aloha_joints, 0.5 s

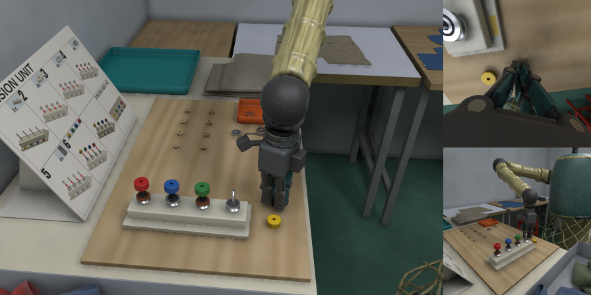R joints 99 5 68 105 -86 -68 -77, 563 212 836, 0 0 -100, -9 -100 0, 5. Torso joints 629. Base. Camera 374 843 1426, 36 -73 -58, -90 -44 0
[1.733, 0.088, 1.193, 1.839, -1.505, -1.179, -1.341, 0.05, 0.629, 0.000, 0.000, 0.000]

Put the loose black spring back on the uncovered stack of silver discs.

[1.761, 0.098, 1.226, 1.852, -1.472, -1.208, -1.347, 0.06, 0.631, 0.000, 0.000, 0.000]
